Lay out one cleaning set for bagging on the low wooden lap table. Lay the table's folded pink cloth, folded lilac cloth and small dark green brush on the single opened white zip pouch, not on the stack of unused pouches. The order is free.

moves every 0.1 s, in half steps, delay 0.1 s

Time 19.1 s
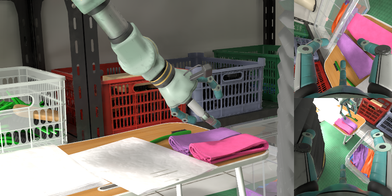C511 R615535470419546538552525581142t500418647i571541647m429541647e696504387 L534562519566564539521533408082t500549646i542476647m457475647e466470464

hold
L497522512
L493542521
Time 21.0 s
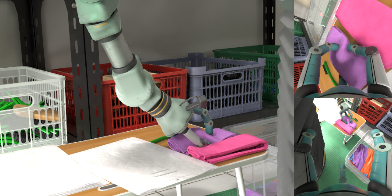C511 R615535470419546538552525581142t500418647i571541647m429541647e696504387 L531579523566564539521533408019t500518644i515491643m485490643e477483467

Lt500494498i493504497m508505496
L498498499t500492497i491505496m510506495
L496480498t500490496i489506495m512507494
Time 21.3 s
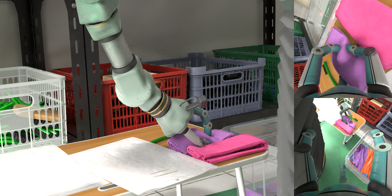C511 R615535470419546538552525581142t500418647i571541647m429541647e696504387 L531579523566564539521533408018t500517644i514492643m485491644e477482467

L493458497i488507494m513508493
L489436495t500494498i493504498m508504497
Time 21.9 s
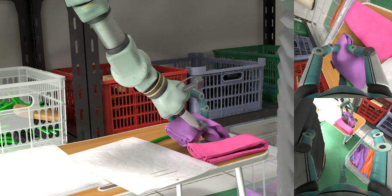C511 R615535470419546538552525581142t500418647i571541647m429541647e696504387 L529565522566564539522534408019t500517645i514491644m484491645e467470465

L496484498i495503498
hold
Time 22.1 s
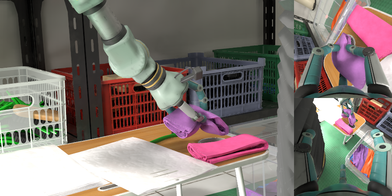C511 R615535470419546538552525581142t500418647i571541647m429541647e696504387 L529562522566564539521534408019t500517645i514491645m484491645e465468465

hold
Lt500495498
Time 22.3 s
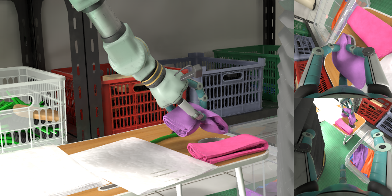C511 R615535470419546538552525581142t500418647i571541647m429541647e696504387 L529562522566564539521533408018t500517645i514491645m484491645e465468465

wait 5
L476502485500498500500
L451500472500496500500
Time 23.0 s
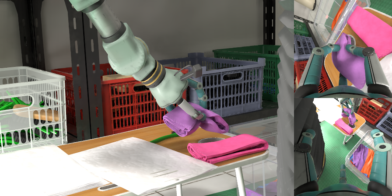C511 R615535470419546538552525581142t500418647i571541647m429541647e696504387 L529562522566564539521533408018t500517645i514491645m484491645e465468465

L419500456500494500500
L403500448500494500500
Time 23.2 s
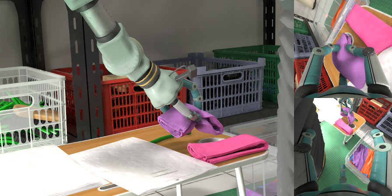C511 R615535470419546538552525581142t500418647i571541647m429541647e696504387 L524561519565565540523533409018t500517645i514491645m484491645e463468463

L391502440500492500500
L387502439501492498500
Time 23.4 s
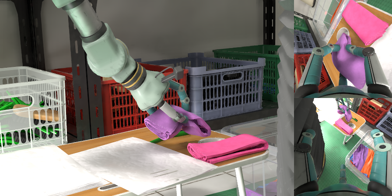C511 R615535470419546538552525581142t500418647i571541647m429541647e696504387 L513561513564565541525533409018t500517645i514491645m484491645e457465456

L385504438501490498500
L391508440500490500500
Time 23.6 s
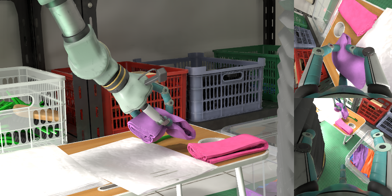C511 R615535470419546538552525581142t500418647i571541647m429541647e696504387 L503561508563564543528533410018t500517645i514491645m484491645e454463451

L412532451
L439556465500496500500
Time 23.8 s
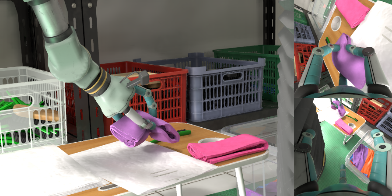C511 R615535470419546538552525581142t500418647i571541647m429541647e696504387 L494562504562565545530533411018t500517645i514491645m484491645e452462448

L467574480
L483572488
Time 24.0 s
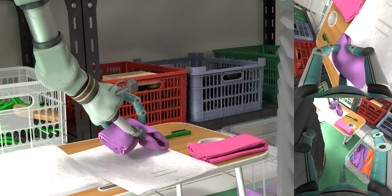C511 R615535470419546538552525581142t500418647i571541647m429541647e696504387 L491568502562564545530533411018t500517645i514491645m484491645e453467448

L492564494
L495556496
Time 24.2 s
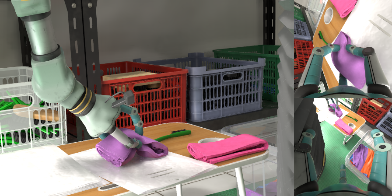C511 R615535470419546538552525581142t500418647i571541647m429541647e696504387 L490573501562564545530533411018t500517645i514491645m484491645e456471448

L498536499t500499499i499501499m503502498
L502516501t500504500i503499501m499499500
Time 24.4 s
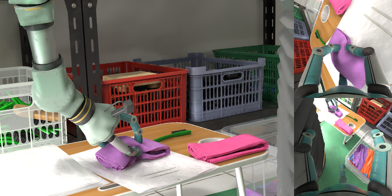C511 R615535470419546538552525581142t500418647i571541647m429541647e696504387 L490577501562564545531533411018t500517645i514491645m484491645e458475449

L505500504t500515501i513493502m488493501
L507496505t500507501i507496502m494497501
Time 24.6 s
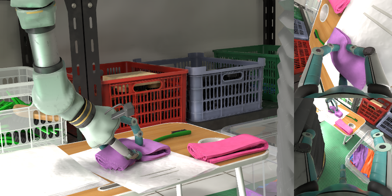C511 R615535470419546538552525581142t500418647i571541647m429541647e696504387 L490577501562564545531533411026t500522646i518490646m482489646e458475449

L508494506t500513501i512493501m488493501
L507496505t500515500i514492500m486492500
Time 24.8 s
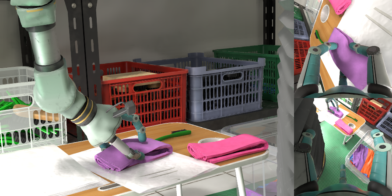C511 R615535470419546538552525581142t500418647i571541647m429541647e696504387 L491576502562564545530533411039t500528646i524486647m476486646e457474449

L505498504t500520500i518490500m482489500
Lt500515500
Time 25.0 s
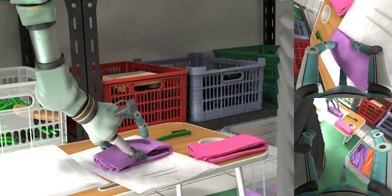C511 R615535470419546538552525581142t500418647i571541647m429541647e696504387 L491575502562564545531533411062t500540647i533481647m466481646e457473449

Lm492495500
hold
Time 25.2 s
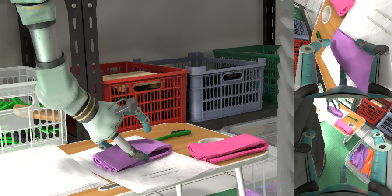C511 R615535470419546538552525581142t500418647i571541647m429541647e696504387 L491575502562564545531533411076t500546647i540477647m460477646e457473449

hold
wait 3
L500510500e504502506
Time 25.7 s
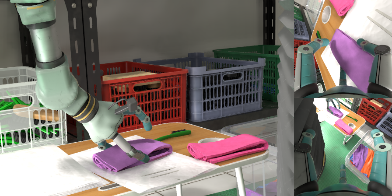C511 R615535470419546538552525581142t500418647i571541647m429541647e696504387 L491575502562564545531533411080t500548647i541476647m458476646e457473449

Le504502506
L500510500
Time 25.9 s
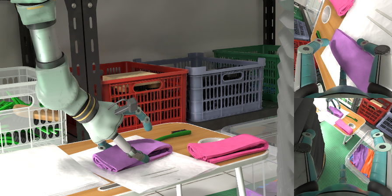C511 R615535470419546538552525581142t500418647i571541647m429541647e696504387 L491575502562564545531533411080t500548647i541476647m458476646e457473449

hold
hold
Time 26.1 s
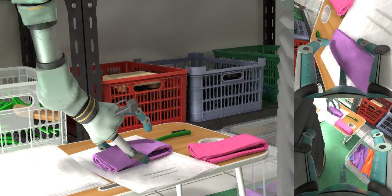C511 R615535470419546538552525581142t500418647i571541647m429541647e696504387 L491575502562564545531533411080t500548647i541476647m458476646e457473450

L497478497
L496450494
L502424494
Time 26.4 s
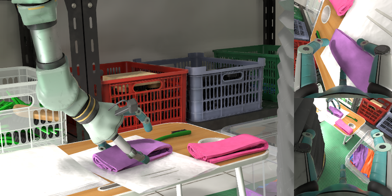C511 R615535470419546538552525581142t500418647i571541647m429541647e696504387 L491575502562564545530533411080t500548647i541476647m458476646e457472449

L519420495
L556438500501504498500
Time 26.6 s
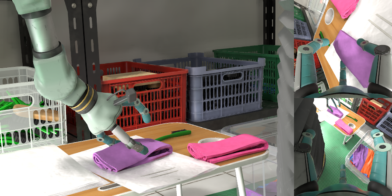C511 R615535470419546538552525581142t500418647i571541647m429541647e696504387 L491568502561565545531533411080t500548647i541476647m458476646e453466448

L591466506501508498500
L615490510500510500500
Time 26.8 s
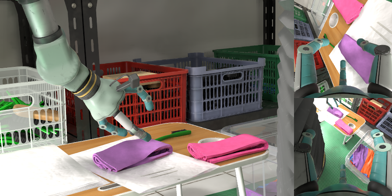C511 R615535470419546538552525581142t500418647i571541647m429541647e696504387 L496560501562564545530533411080t500548647i541476647m458476646e450460446

L626506510500510500500t500501500i501499500m499500500
L628512511500510500500
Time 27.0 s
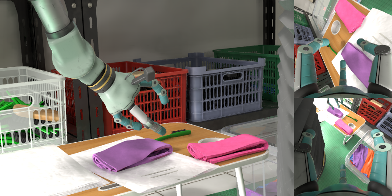C511 R615535470419546538552525581142t500418647i571541647m429541647e696504387 L504559502563564543528533410080t500548647i541476647m458476646e451461447

L628516511500510500500
L625516512500510500500
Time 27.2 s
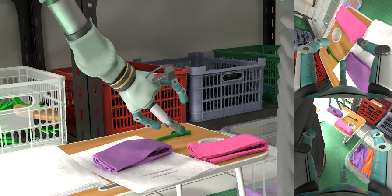C511 R615535470419546538552525581142t500418647i571541647m429541647e696504387 L518560503564564541525534409081t500549647i542476647m458476646e454466450

L620514510500508500500t500501500m499499500
L603512509500508500500
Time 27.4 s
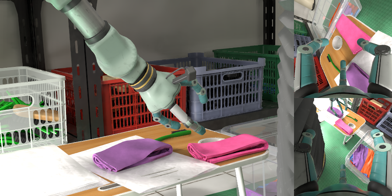C511 R615535470419546538552525581142t500418647i571541647m429541647e696504387 L528561504566565539522534408081t500549647i542476647m458476646e457471452

L578512505
L546508504
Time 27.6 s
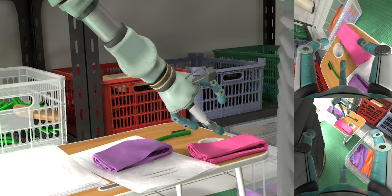C511 R615535470419546538552525581142t500418647i571541647m429541647e696504387 L536561504566565538520533408082t500549647i542476647m457475646e459473452

L522508501501502498500
hold
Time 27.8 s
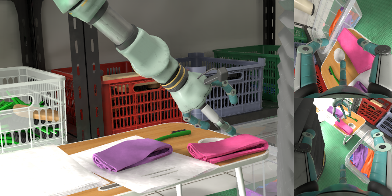C511 R615535470419546538552525581142t500418647i571541647m429541647e696504387 L541562505567565537519533408082t500549647i542476647m457475646e461476453

hold
L498502499500500500500
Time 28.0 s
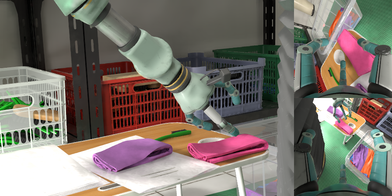C511 R615535470419546538552525581142t500418647i571541647m429541647e696504387 L542562505567564537519534408082t500549647i542476647m457475646e461476454

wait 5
L497498501
hold
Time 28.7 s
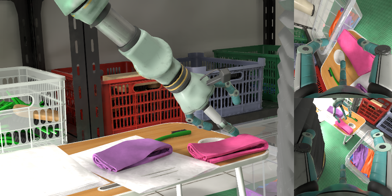C511 R615535470419546538552525581142t500418647i571541647m429541647e696504387 L542562505567564537519533408082t500549647i542476647m457475646e461476453

hold
hold
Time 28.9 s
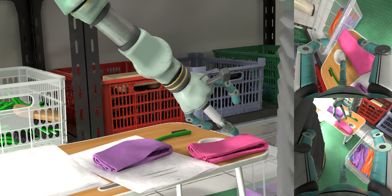C511 R615535470419546538552525581142t500418647i571541647m429541647e696504387 L541562505567564537519533408082t500549647i542476647m457475646e461476454

L504522506500502500500
L507544514
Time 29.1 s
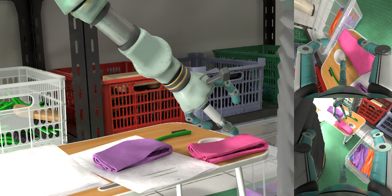C511 R615535470419546538552525581142t500418647i571541647m429541647e696504387 L541562505567564537519533408082t500549647i542476647m457475646e461476454

L510556517500504500500
L509558515
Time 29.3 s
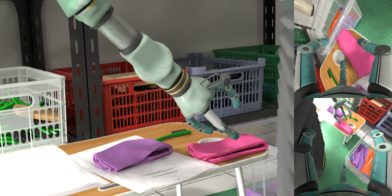C511 R615535470419546538552525581142t500418647i571541647m429541647e696504387 L543567507567564536518533407082t500549647i542476647m457475646e465478457

L507556509
L505552504t500496500i496502500m504502500
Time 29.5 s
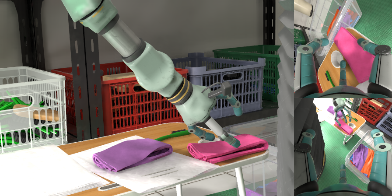C511 R615535470419546538552525581142t500418647i571541647m429541647e696504387 L543572508568564536517533407082t500549647i542476647m457475646e468481459

L500538500t500495500m504503500
L496526498t500491500i492505500m508505500
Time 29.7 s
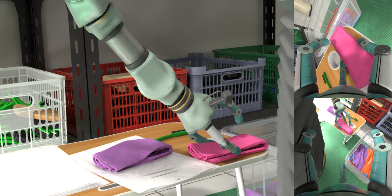C511 R615535470419546538552525581142t500418647i571541647m429541647e696504387 L544575508568564536517533407079t500548647i541476647m458476646e470482460

L491518496t500488500i490506500m510506500
L492516494t500488500i490506500m510507500
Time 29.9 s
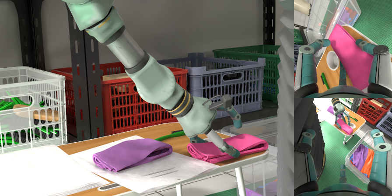C511 R615535470419546538552525581142t500418647i571541647m429541647e696504387 L543577508568564536517534407066t500541647i535480647m465478646e471483460

L492516494t500488500i490506500m509507500
L492516494t500487500i489506500m509508501
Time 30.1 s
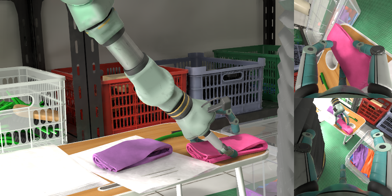C511 R615535470419546538552525581142t500418647i571541647m429541647e696504387 L542578507568564536517534407052t500534647i529483647m472481646e471484460

L493514495t500488500i489506500m508508501
Lt500497499i497502499m501504500
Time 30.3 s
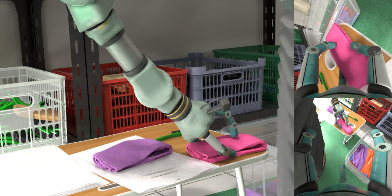C511 R615535470419546538552525581142t500418647i571541647m429541647e696504387 L542578507568564536517533407037t500525647i523486647m478484647e471484460

Lt500491497i489507496m509508496
Lt500486494i482511491m516512491
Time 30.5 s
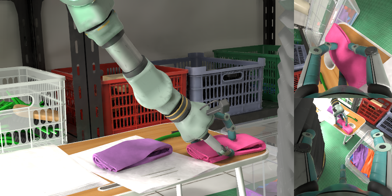C511 R615535470419546538552525581142t500418647i571541647m429541647e696504387 L542579507568564536517533407032t500524646i521488646m480486646e472484460

L498506499t500484494i480512490m517513491
Lt500490496i488507494m511508495
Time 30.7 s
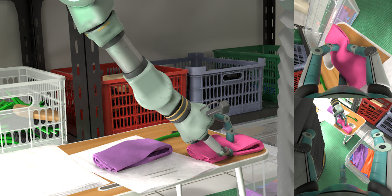C511 R615535470419546538552525581142t500418647i571541647m429541647e696504387 L542579507568565536517533407018t500517644i515492644m485491643e472484460

Lt500496499i495503498m505503499
L498498499t500495498i493504497m507504497
L496480498t500493498i491506496m509505496
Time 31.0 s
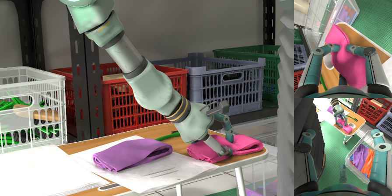C511 R615535470419546538552525581142t500418647i571541647m429541647e696504387 L542579507568565536517533407019t500518644i515491644m484491644e472484460

L493458497t500491496i488507494m512507494
L491436496t500495499i494504498m506503498
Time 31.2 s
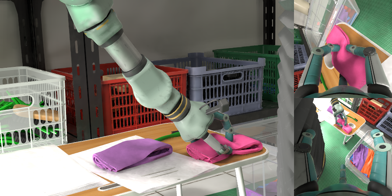C511 R615535470419546538552525581142t500418647i571541647m429541647e696504387 L541576507567565536517533407018t500517645i514491644m485492644e469482459

L488426493t500497499i496503499m504502499
L490428493
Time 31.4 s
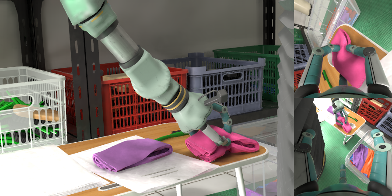C511 R615535470419546538552525581142t500418647i571541647m429541647e696504387 L540570506567565536517533407019t500518645i514491645m484492645e466478458

L490440493t500496499m505502498
L495462496i495504498
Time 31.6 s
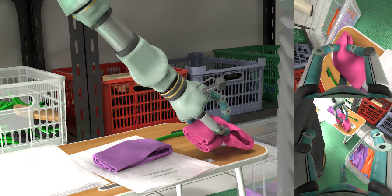C511 R615535470419546538552525581142t500418647i571541647m429541647e696504387 L539564506567565536517533407019t500518645i514491645m484492645e462474457

Lm506503498
Lt500495498i494504497
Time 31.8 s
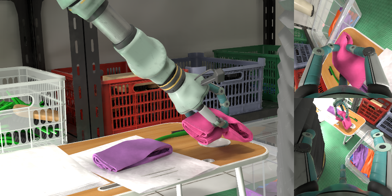C511 R615535470419546538552525581142t500418647i571541647m429541647e696504387 L539562505567565536517533407019t500518646i514491645m484492645e461473456

hold
Lt500494498m506503497
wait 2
